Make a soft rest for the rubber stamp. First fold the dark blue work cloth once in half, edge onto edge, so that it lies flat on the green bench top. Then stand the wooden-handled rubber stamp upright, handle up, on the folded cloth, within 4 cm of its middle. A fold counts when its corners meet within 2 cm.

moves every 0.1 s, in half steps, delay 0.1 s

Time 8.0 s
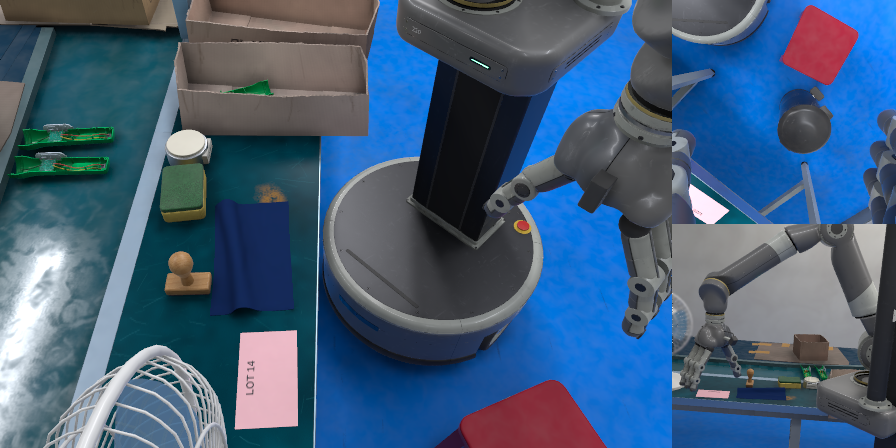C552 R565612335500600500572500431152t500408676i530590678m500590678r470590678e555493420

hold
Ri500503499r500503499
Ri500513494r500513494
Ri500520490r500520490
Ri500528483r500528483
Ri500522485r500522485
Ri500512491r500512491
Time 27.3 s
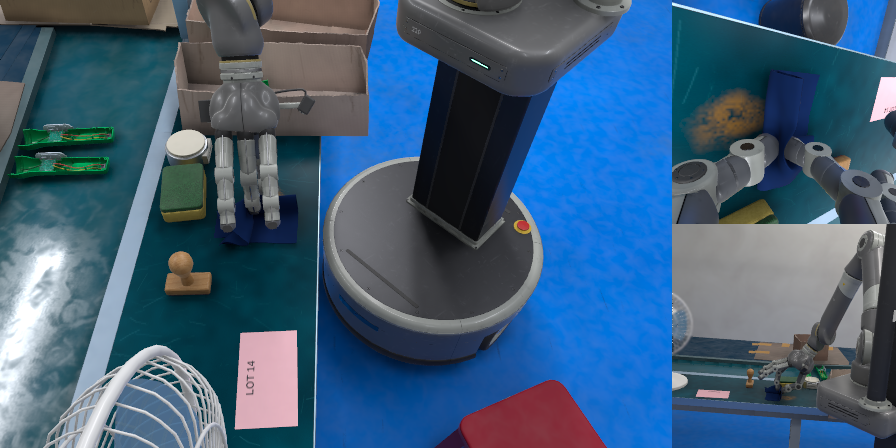C552 R471651384507583444509444418000t500484676i530595676m500506678r470595676e496507459

hold
hold
hold
hold
hold
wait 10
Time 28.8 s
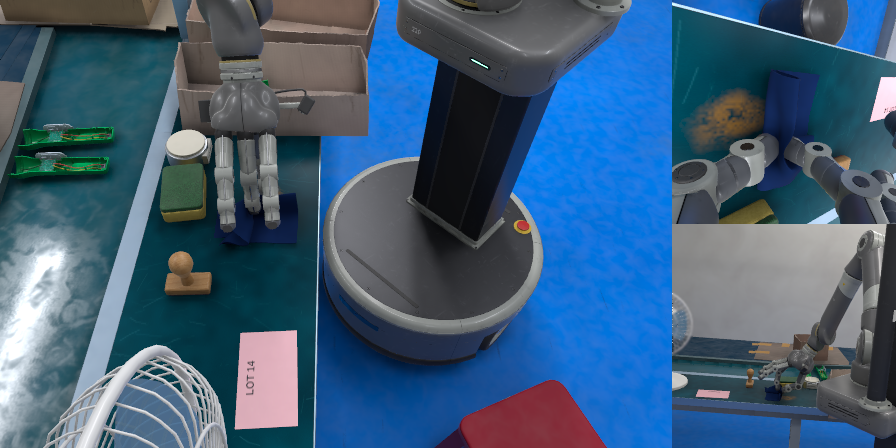C552 R471651384507583444509444418000t500484676i530595676m500506678r470595676e496507459

hold
hold
hold
hold
hold
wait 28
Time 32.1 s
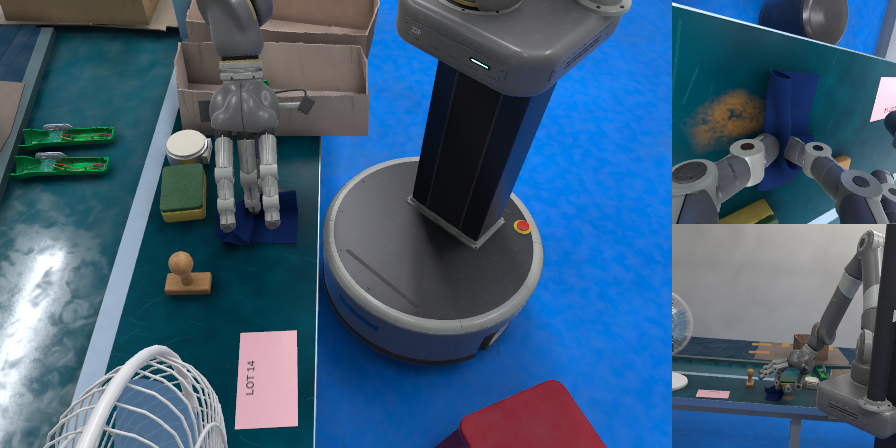C552 R471651384507583444509444418000t500484676i530595676m500506678r470595676e496507459

hold
hold
hold
hold
hold
hold
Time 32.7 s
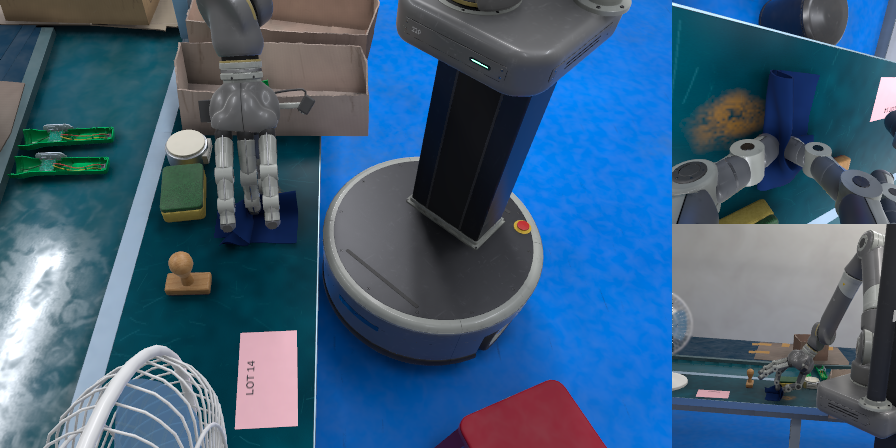C552 R471651384507583444509444418000t500484676i530595676m500507678r470595676e496507459

hold
hold
hold
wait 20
R500486496509500500500
R501474489520500502500
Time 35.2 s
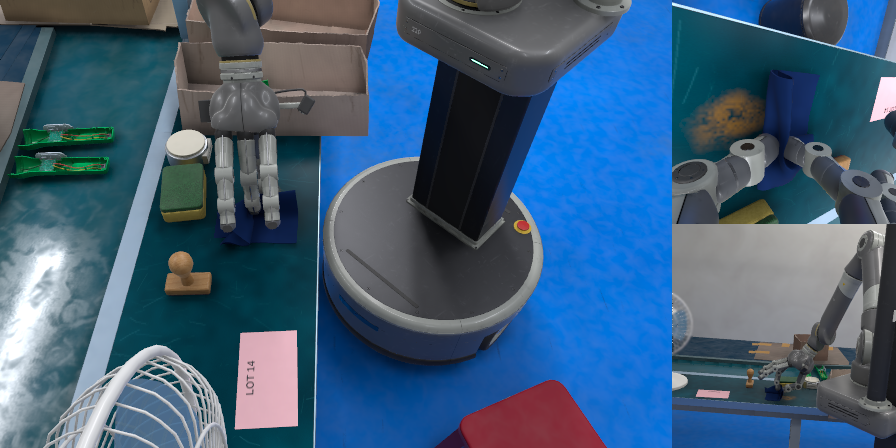C552 R471651384507583445509445417000t500484676i530595676m500507678r470595676e498505456

R504468481526500503500
R505468480526500503500
R503468479526500503500e562476439
R502470476528500504500e555484444
R501470473530500503500e551490444
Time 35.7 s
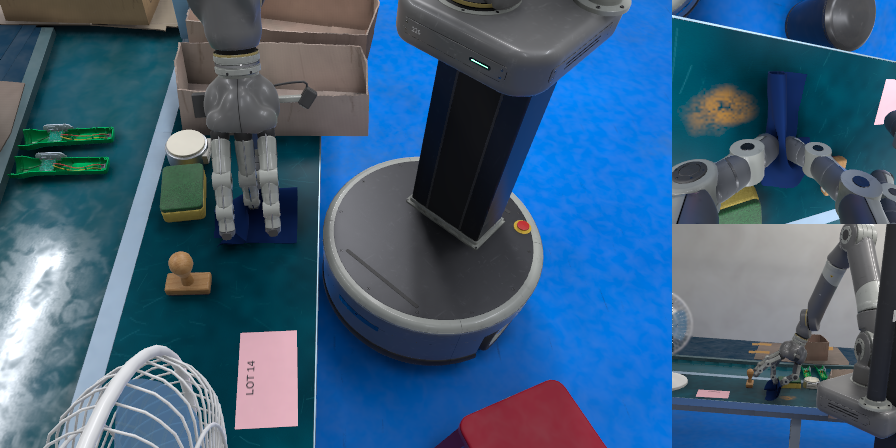C552 R471644381505593463510462408000t500484676i530595676m500507678r470595676e512498441

R502474471530500503500
R503478474529500505500
R502484480521500503500
R500492491511500501500
R498500499
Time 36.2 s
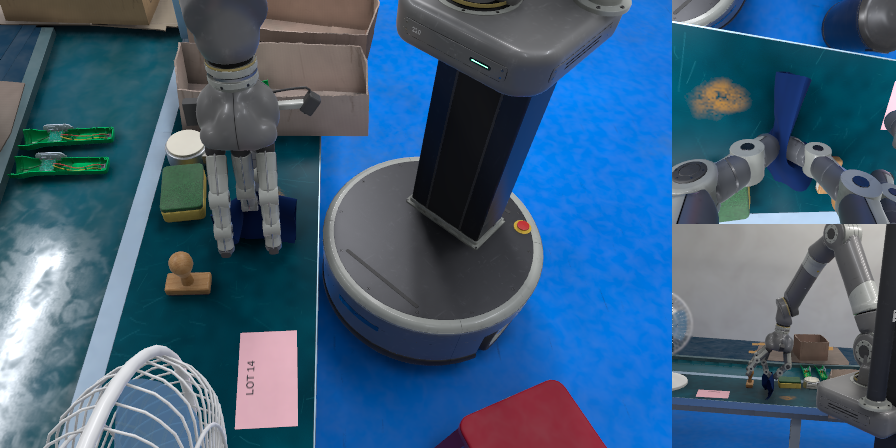C552 R472637374502599486511486402000t500484676i530595676m500506678r470595676e523497428

hold
hold
hold
hold
hold
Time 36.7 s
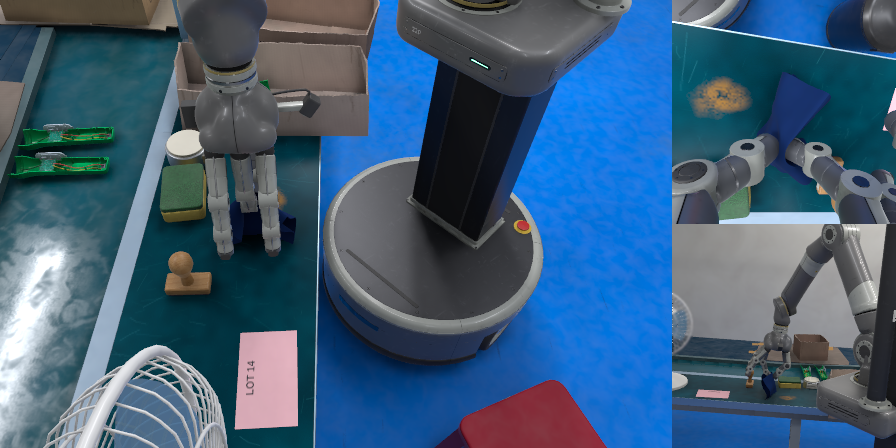C552 R472637374502599488511488401000t500484676i530595676m500506678r470595676e523497427

hold
hold
hold
hold
hold
hold
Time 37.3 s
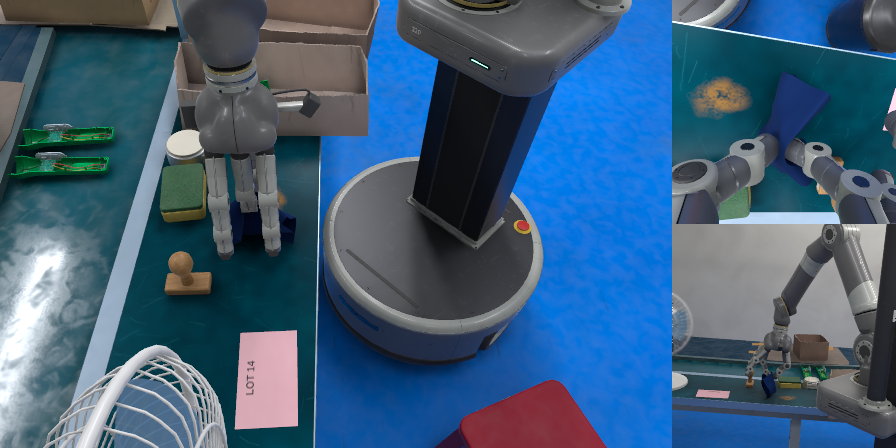C552 R472637374502599488511488401000t500484676i530595676m500506678r470595676e523497427

hold
hold
hold
hold
hold
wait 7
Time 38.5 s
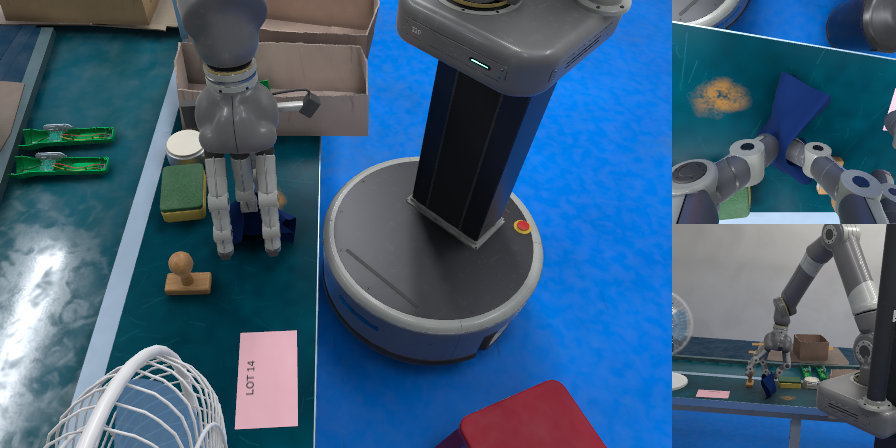C552 R472637374502599488511488401000t500484676i530595676m500507678r470595676e523497427

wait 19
Rt500508498i500494502m500500498r500494502
Ri500496502m500500499r500496502
Ri500491504r500491504
Ri500490503m500496498r500490503
Ri500490503r500490503
Ri500490503r500490503
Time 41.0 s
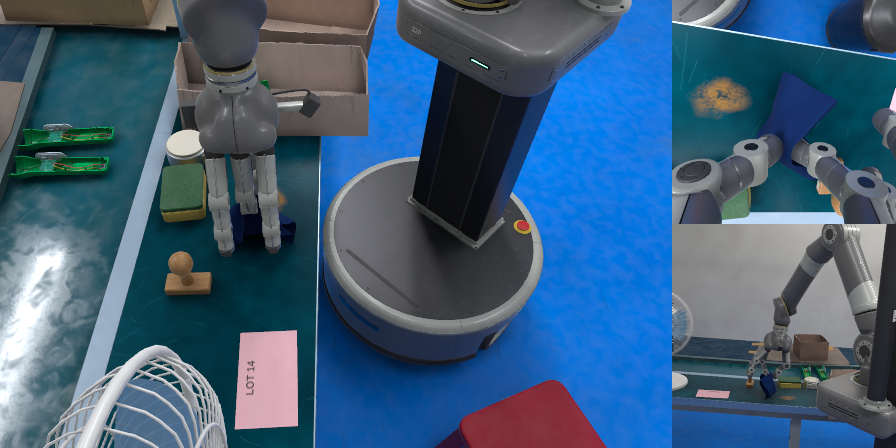C552 R472637374502599488511488401000t500487675i530583680m500511678r470583680e523497427

Ri500490503r500490503
Ri500490502m500494497r500490502
Ri500490502r500490502
Ri500490502r500490502
Ri500490502r500490502
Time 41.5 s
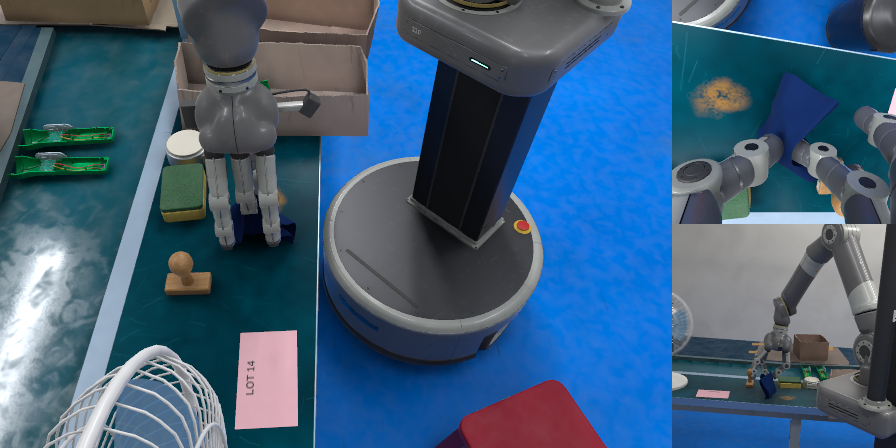C552 R472637374502599488511488401000t500488675i530570683m500511678r470570683e523497427

Ri500490501r500490501
Ri500490501r500490501
Ri500490501r500490501
Ri500490501r500490501
Ri500490500r500490500
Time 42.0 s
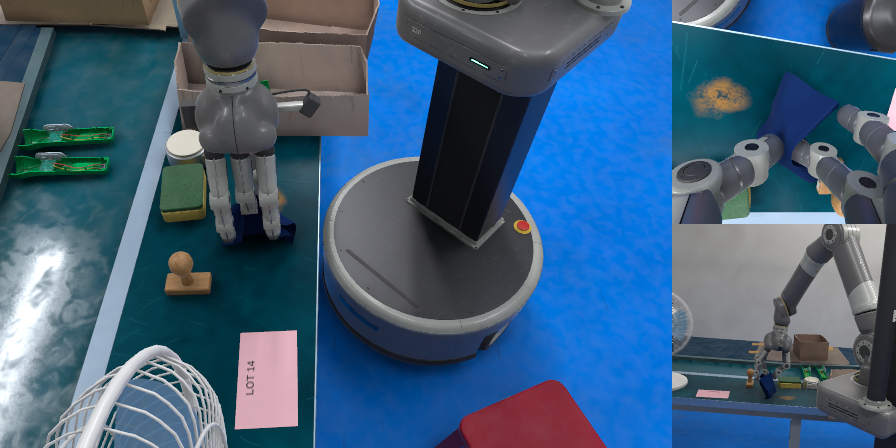C552 R472637374502599488511488401000t500488675i530555685m500511678r470555685e523497427

Ri500490500r500490500
Ri500490500r500490500
Ri500490499r500490499
Ri500490499r500490499
Ri500490499r500490499
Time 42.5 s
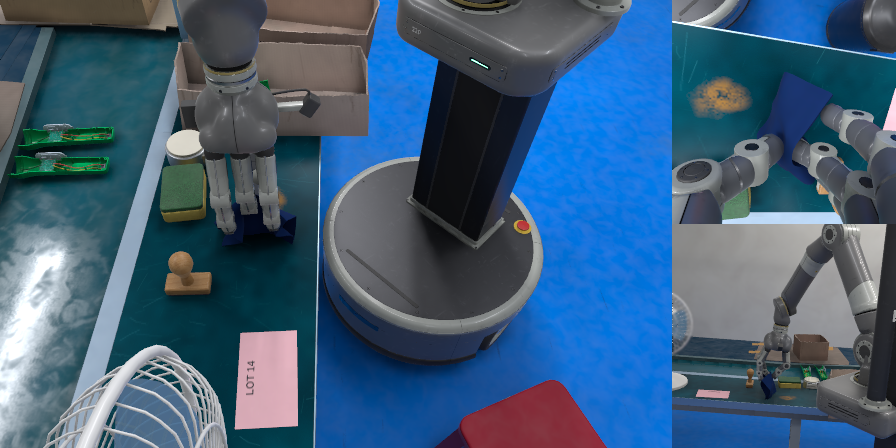C552 R472637374502599488511488401000t500488675i530538685m500511678r470538685e523497427

Ri500490499r500490499
Ri500490498r500490498
Ri500490498r500490498
Ri500491498r500491498
Ri500492498m500493497r500492498
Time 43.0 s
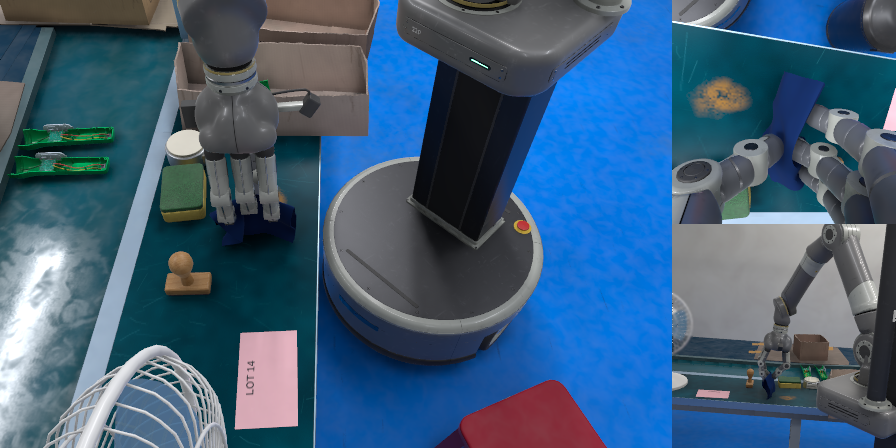C552 R472637374502599488511488401000t500488675i530524682m500511678r470524682e523497427

Ri500494498r500494498
Ri500496498r500496498
Ri500497498r500497498
Ri500497498r500497498
Ri500497498r500497498
hold
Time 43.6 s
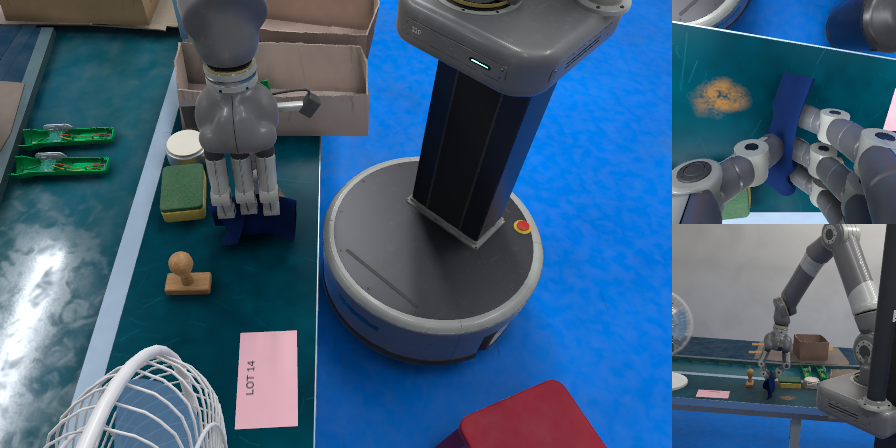C552 R472637374502599488511488401000t500488675i530516679m500511678r470516679e523497427

hold
hold
hold
hold
hold
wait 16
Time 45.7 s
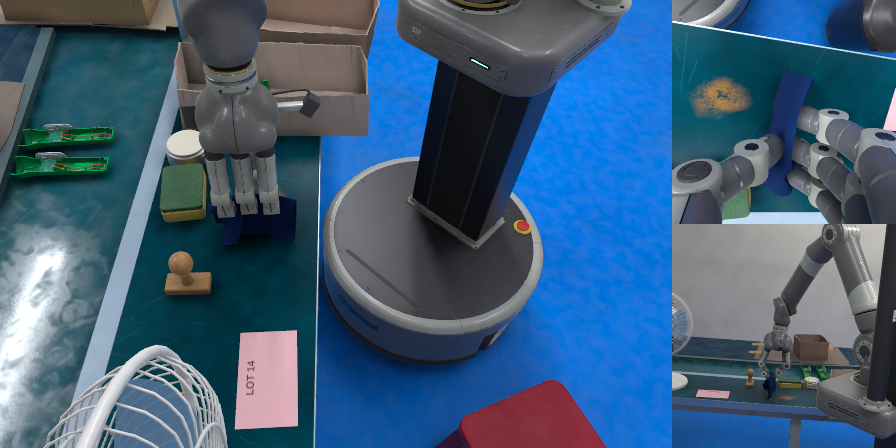C552 R472637374502599488511488401000t500488675i530515678m500511678r470515678e523497427

R499488497504500500500
R500476491508500502500
R505476480509500500500
R506480469509500500500
R507490460509500500500
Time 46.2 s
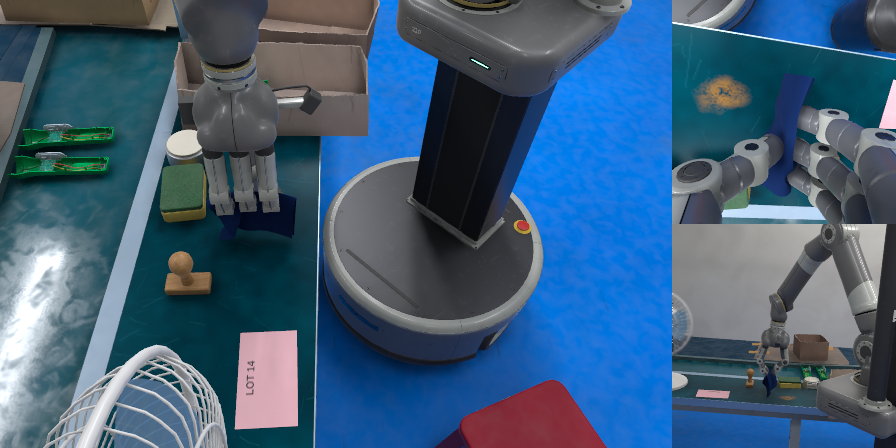C552 R472634372501600492511492401000t500488675i530515678m500511678r470515678e525497425

R508498454509500500500
R508504454508500502500
R507506463506500501500
R505502480
hold
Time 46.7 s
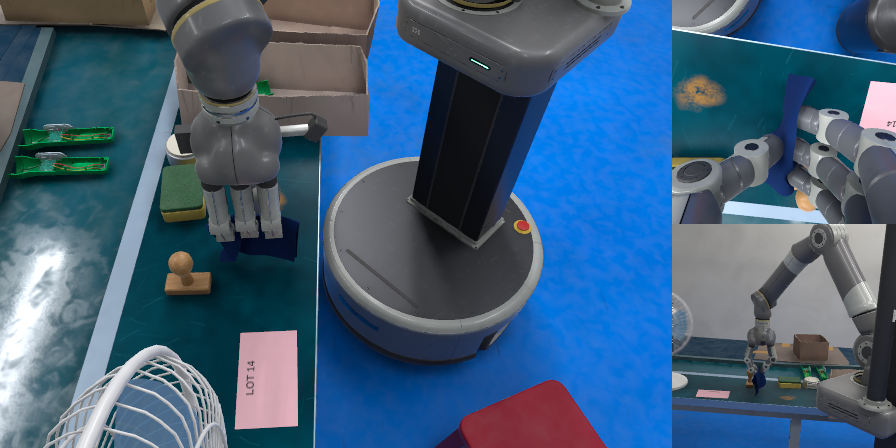C552 R474633361500600500511500401000t500488675i530515678m500511678r470515678e526501417

hold
R500500500
hold
hold
hold
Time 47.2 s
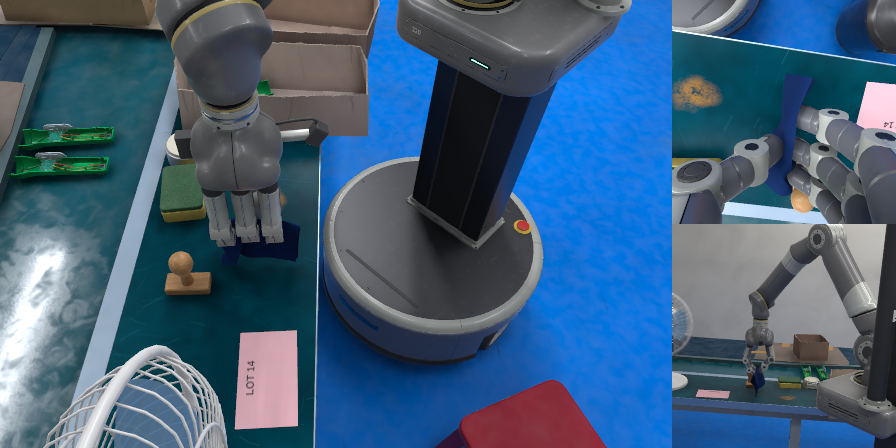C552 R474633360500600500511500401000t500488675i530515678m500511678r470515678e526501416

hold
hold
hold
hold
hold
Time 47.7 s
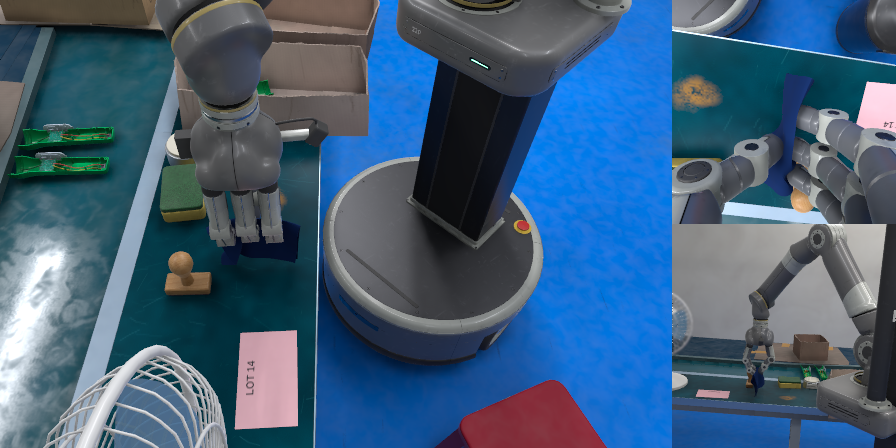C552 R474633360500600500511500401000t500488675i530515678m500511678r470515678e526501416

hold
hold
hold
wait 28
R499500502498500499500
R499506506491500500500
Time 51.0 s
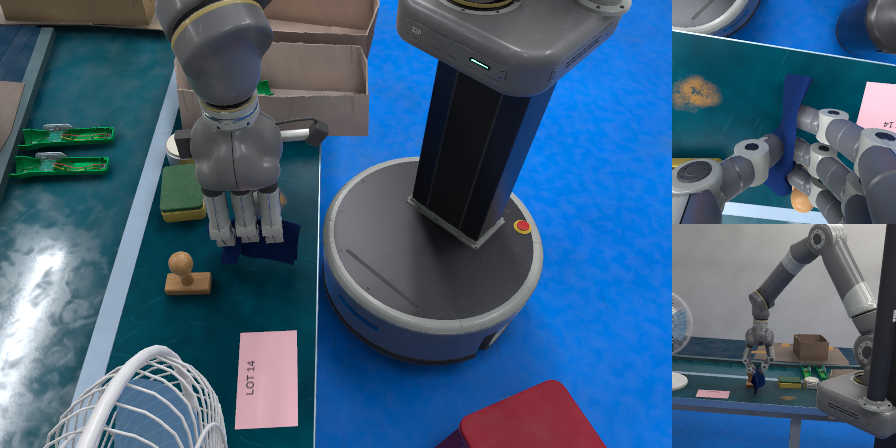C552 R474633360500600500511500401000t500488675i530515678m500511678r470515678e526501416

R499514513480500498500
R498516524474500497500
R496516532472500496500
R494516538472500496500
R494518543471500498500
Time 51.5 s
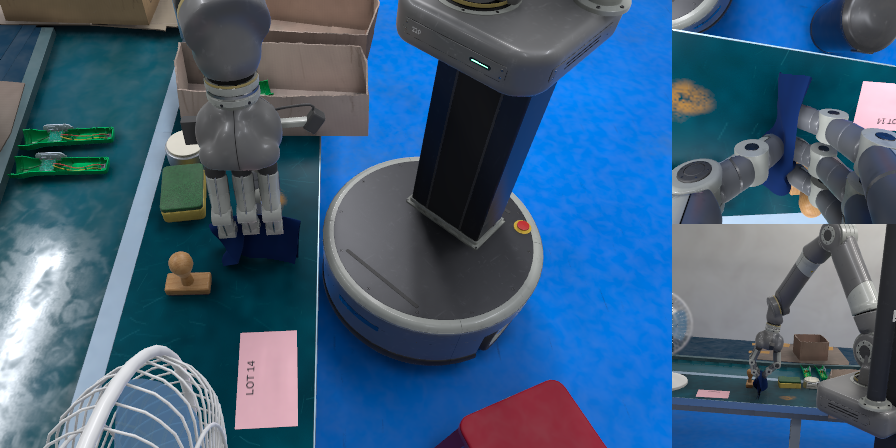C552 R474638367503598478511478403000t500488675i530515678m500511678r470515678e520498428

R493518544474500497500e467496557
R495520545479500497500e462500554
R495524541480500498500e455506559
R495526541480500498500e449514565
R495526541479500497500e446520570
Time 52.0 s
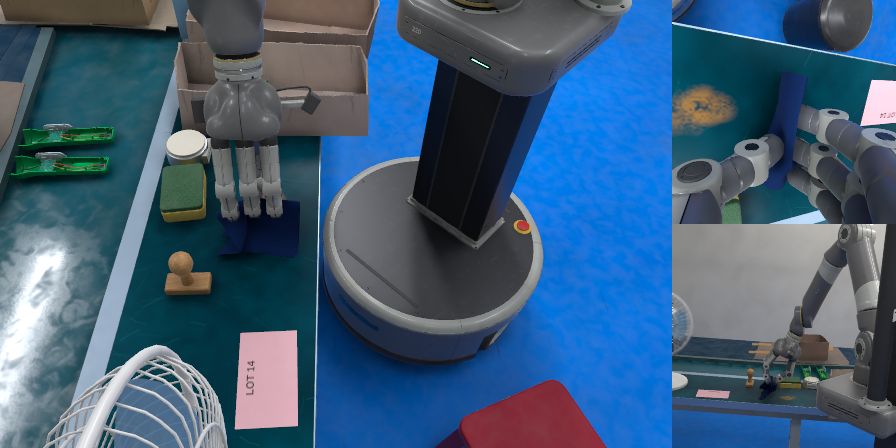C552 R472643378505591459511458410000t500488675i530515678m500511678r470515678e509499444

R495528541480500498500e443526576
R494528538483500497500
R495526534483500497500
R498522529485500498500
R498516524489500499500
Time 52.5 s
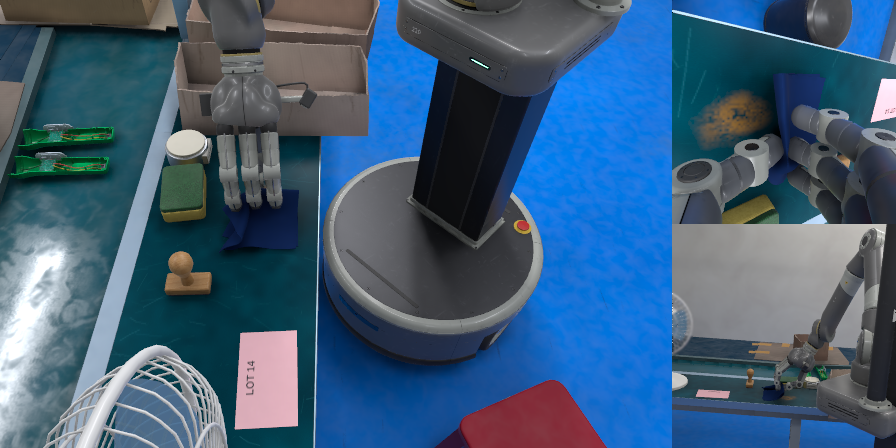C552 R471650386506584446509445417000t500488675i530515678m500511678r470515678e498505460

R498510515492500498500
hold
hold
hold
hold
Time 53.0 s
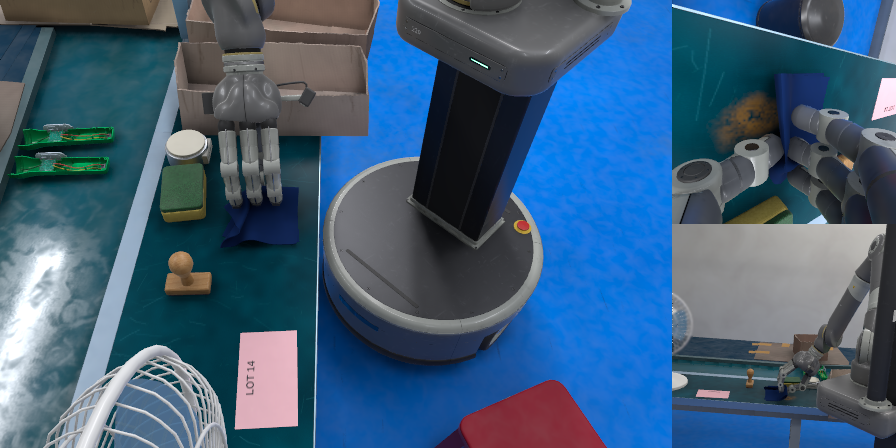C552 R471652389507581442509441420000t500488675i530515678m500511678r470515678e493509469

hold
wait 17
Rt500489501i500575500m500509501r500575500
Rt500483501i500606482m500516501r500606482
Rt500482501i500586483m500517501r500586482
Rt500492500i500540482m500508500
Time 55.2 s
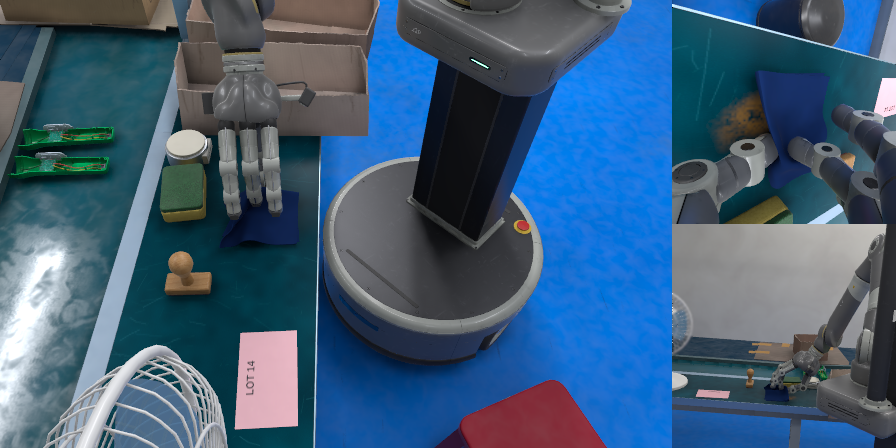C552 R471652389507581442509441420013t500481676i530575683m500517678r470575683e493509469

Rt500499500i500515489m500501500r500516489
Ri500507495m500498500r500512491
R501496503i500507494m500498500r500509493
R500488504502500501500
R500482509508500502500i500506495
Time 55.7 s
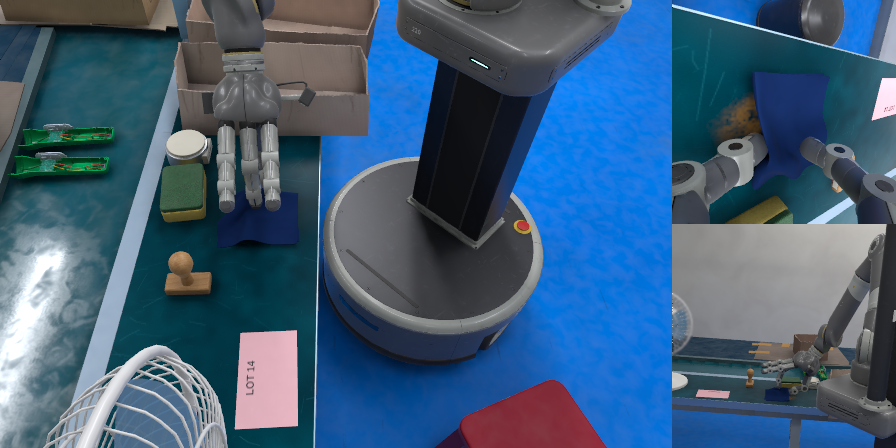C552 R471651389507581442509441420027t500474676i530619662m500524678r470623658e493509469

R498474512515500502500
R498466512522500501500
R496458507529500502500
R496454500532500504500e577458429
R494456490535500504500e566470441
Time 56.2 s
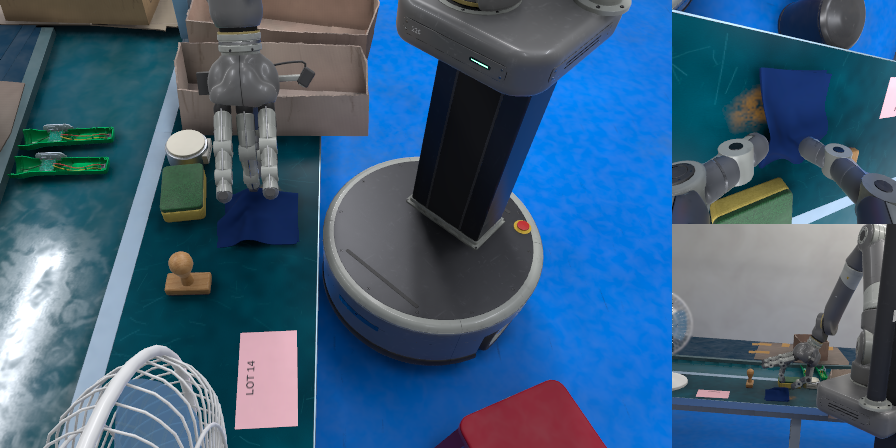C552 R470642392505590458510457410027t500474676i530625657m500524678r470624658e512496452

R493460484535500504500e551482446
R491466472533500503500e535494446
R490476469530500503500
R493488480519500504500
hold
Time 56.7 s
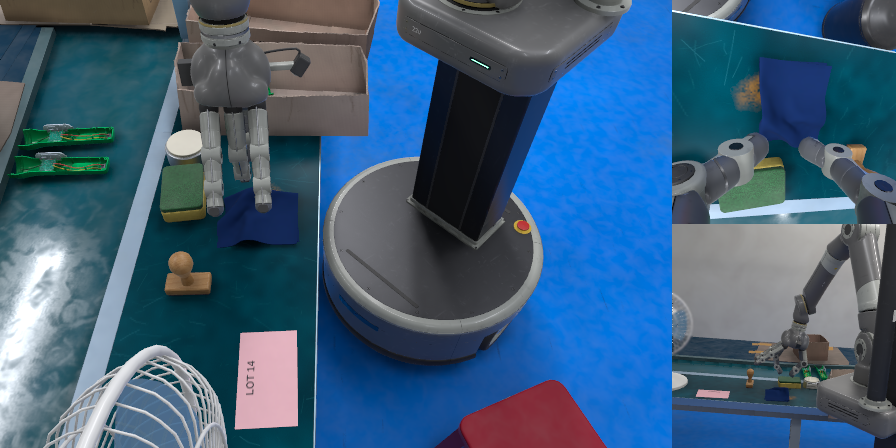C552 R468634387502599484511484402027t500474676i530625657m500524678r470624658e521494440

hold
hold
hold
R500502500503500499500
R492514507504500500500
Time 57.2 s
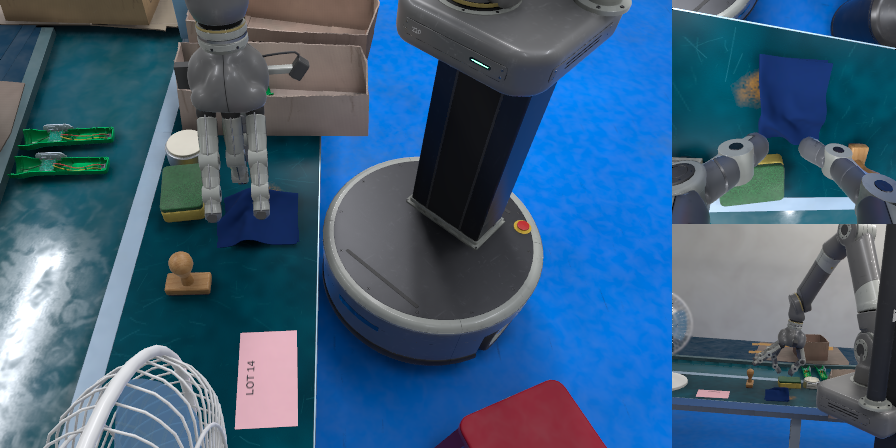C552 R468633387502599486511486402027t500474676i530625657m500524678r470624658e521494439

R481530512509500500500
R473546519511500501500
R469556522511500501500
R473558519511500501500
R480554514510500503500
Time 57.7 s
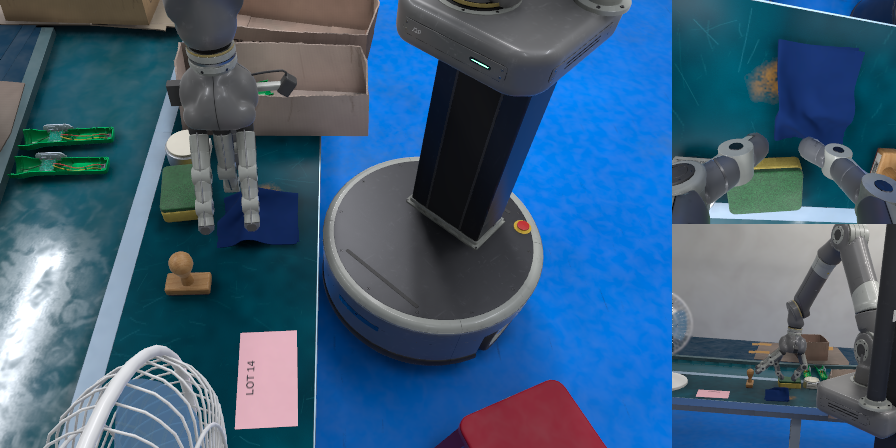C552 R463643391501600493511493401027t500474676i530625657m500524678r470624658e514499434

R486544508508498502500
R494534506506500501500
R495524504
R497514501
R500506500
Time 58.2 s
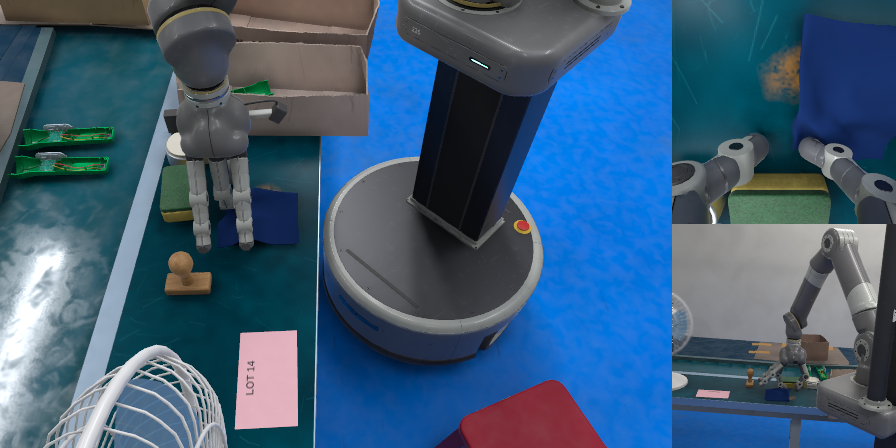C552 R459655394501600500511500401026t500474676i530625657m500524678r470624658e507506427

hold
hold
R495502501
R489500503
R486500504
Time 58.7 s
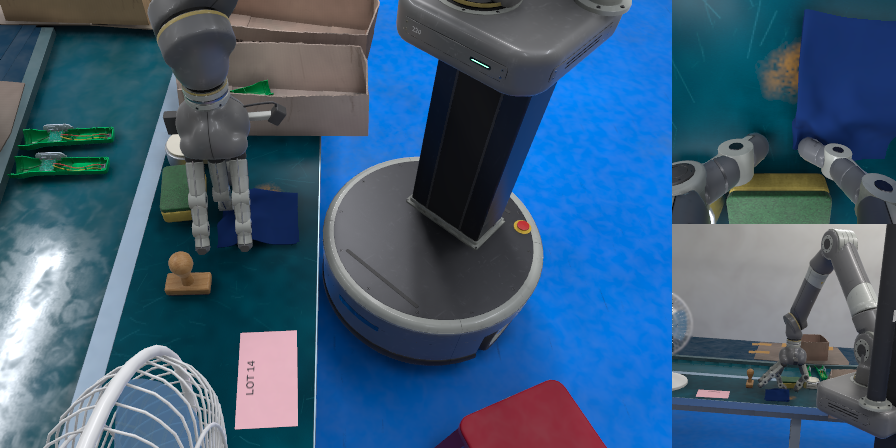C552 R458655393500600500511500401026t500474676i530625657m500523678r470624658e506506427

R486500504
R486500504
R487500502
R493500501
R497500501
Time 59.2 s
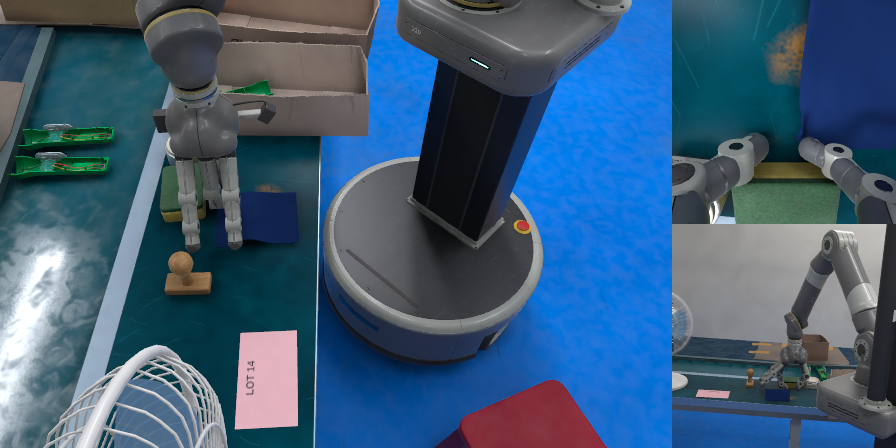C552 R455655394500600500511500401026t500474676i530625657m500524678r470624658e505507428

hold
hold
R500488500t500496500m500505500
R500474500t500488500m500515500
R500456500t500486500m500515500
R501446498m500510500
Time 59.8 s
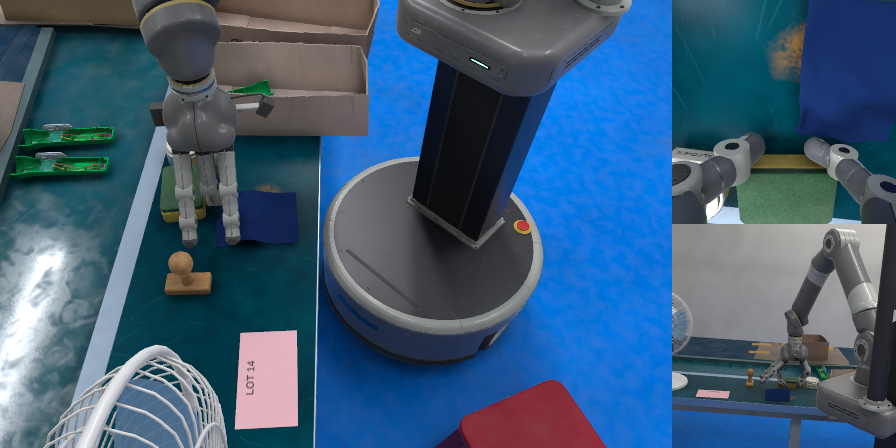C552 R455651395500600500511500401041t500468676i530625657m500532678r470624658e506505429

R500444496m500503500
R499448490
R497444473
R496440454
R492444433
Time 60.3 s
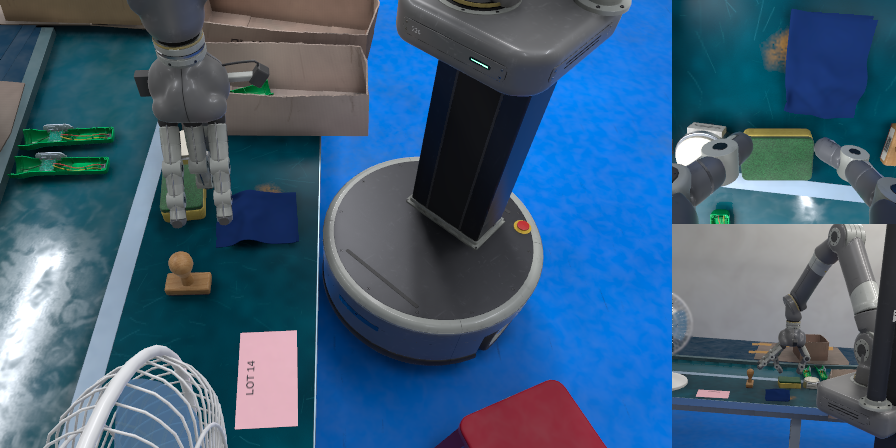C552 R454635390500600500511500401055t500460676i530625657m500538678r470624658e513500432

R489456418
R489470411
R491480407
R492492408
R490502413
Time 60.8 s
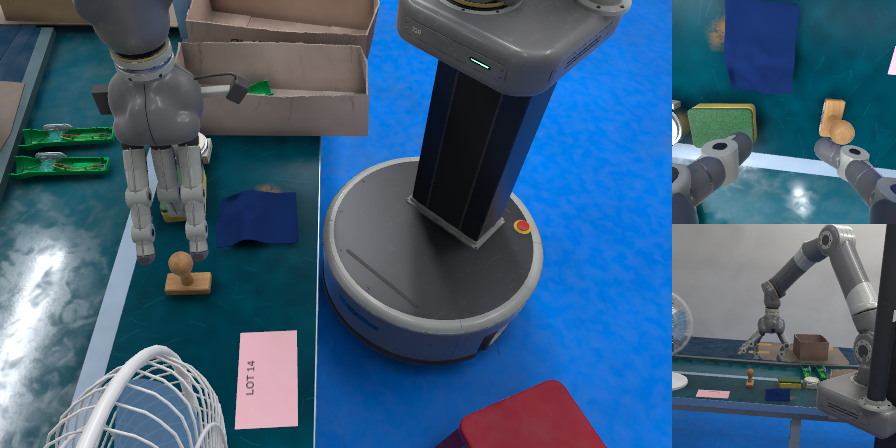C552 R451625365500600500511500401055t500460676i530625657m500538678r470624658e513504422

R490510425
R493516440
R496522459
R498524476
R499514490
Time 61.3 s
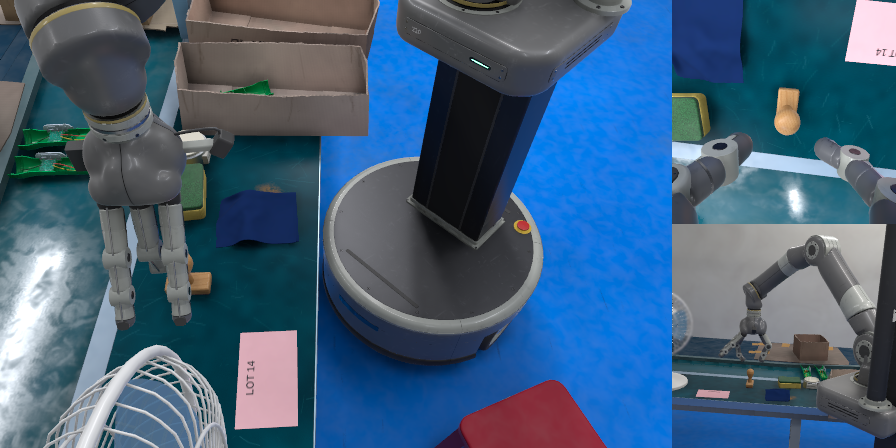C552 R450630350501600501511501401055t500460676i530625657m500538678r470624658e508513413

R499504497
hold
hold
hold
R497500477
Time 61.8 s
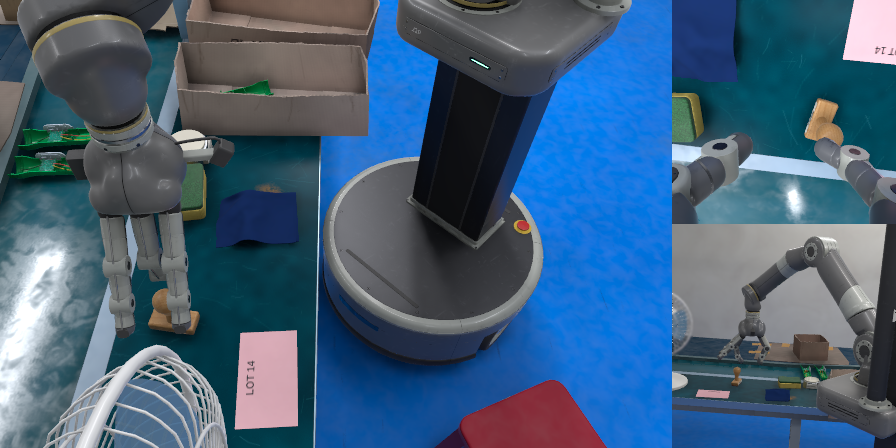C552 R450631350500600500511500401055t500460676i530625657m500538678r470624658e508513412

R494502455
R493516440
R493530440
R493542459
R497548482
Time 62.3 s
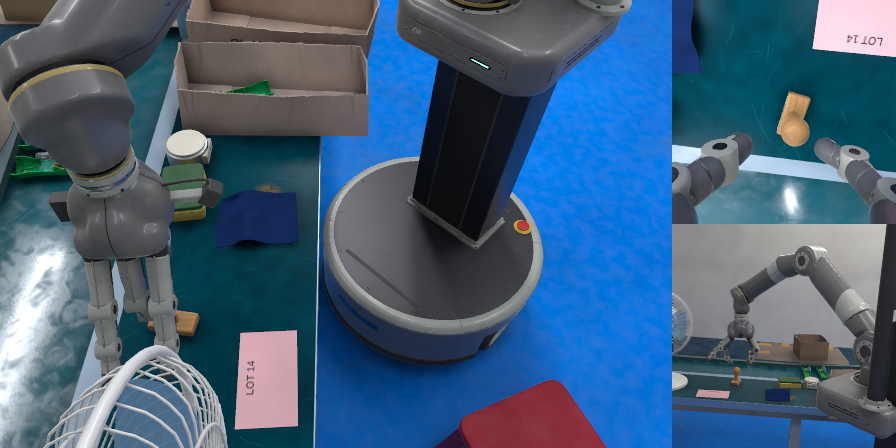C552 R448637336501600501511501401055t500460676i530625657m500538678r470624658e505524403

R499540497
R501528503
R499514502
hold
hold
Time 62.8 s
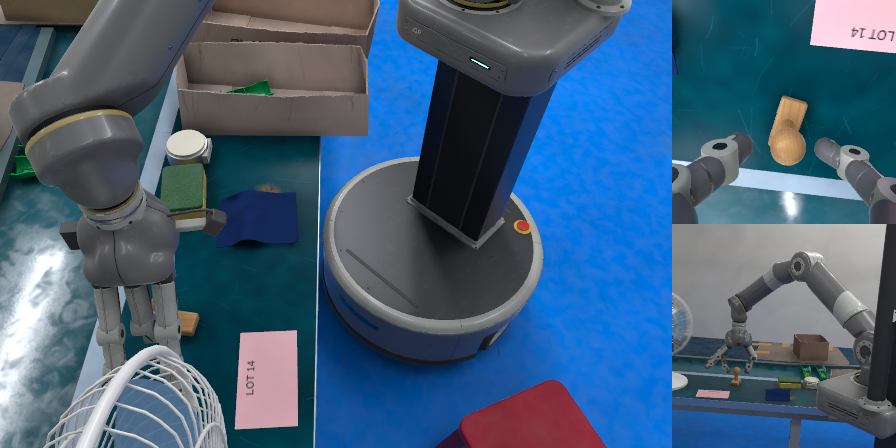C552 R448643336500600500511500401055t500460676i530625657m500538678r470624658e503527402

hold
R502500497t500509500m500491500
R501500494t500512500m500488500
R501500494t500512500m500487500
Rt500512500m500489500
Rt500504499i500499501m500495498
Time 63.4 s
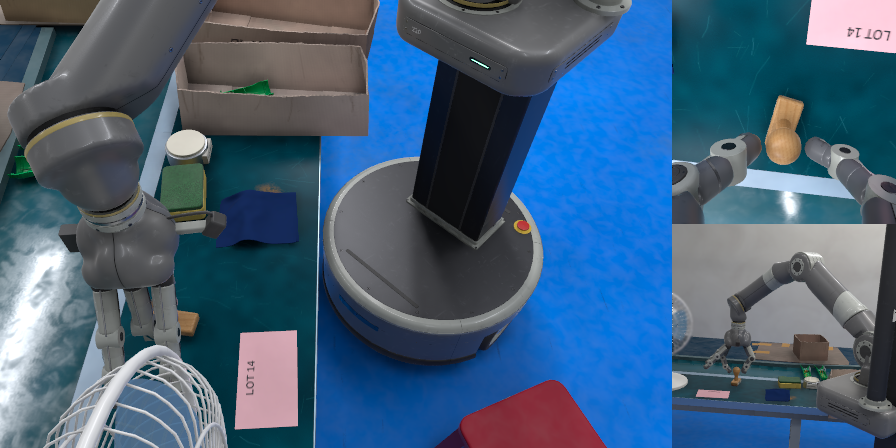C552 R448643335500600500511500401035t500469676i530625657m500528678r470624658e503527401

Rt500507498i500496503m500490497r500497503
Rt500509496i500492507m500485494r500493506
Ri500492506r500490508
Rt500510497i500492506r500492507
Ri500492506m500486496r500492506
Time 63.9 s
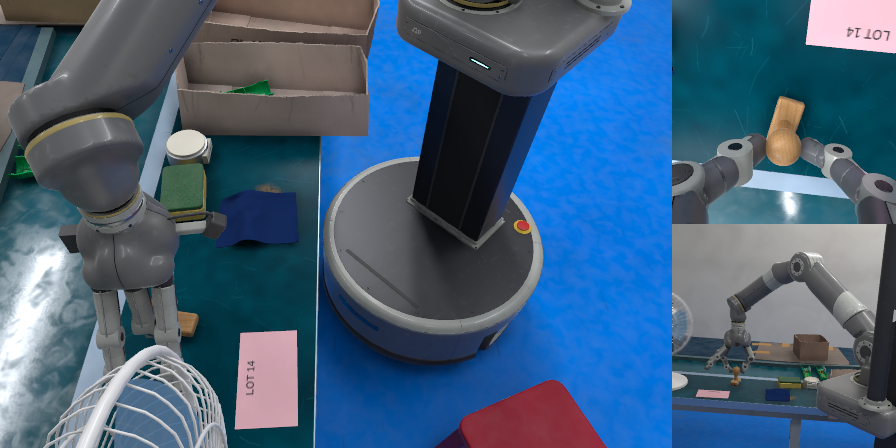C552 R448643335500600500511500401026t500474675i530618663m500523677r470618663e503527401

Ri500492505r500492505
Ri500492505r500495504
R499496502i500492505
R502478508i500492505
R508460518i500492504r500503498
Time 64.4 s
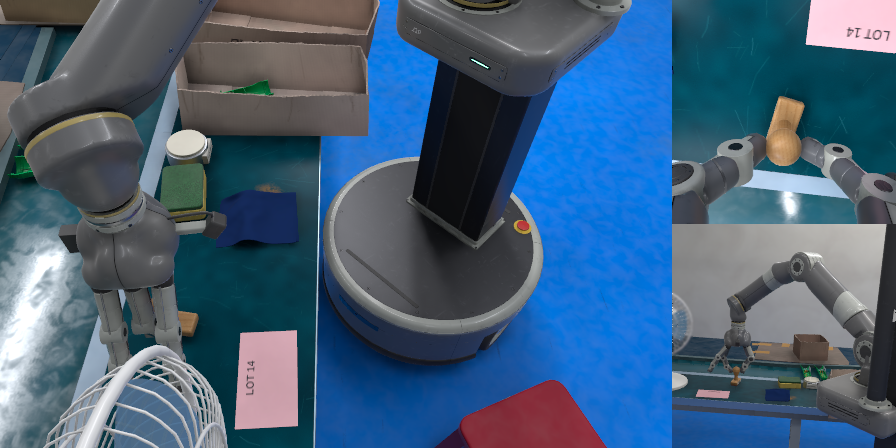C552 R448643335500600500511500401026t500474675i530605671m500523678r470605672e504526402

R519452539
R531454559
R538462575i500496502
R544472585
R545486590
